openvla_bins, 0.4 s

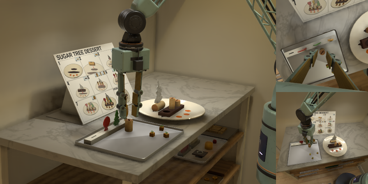R -33 72 1743, -3 96 27, 84 -12 54, 41. Base. Camera 608, 4 -96 -26

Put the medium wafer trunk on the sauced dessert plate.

127 136 130 128 128 128 63 128 128 128
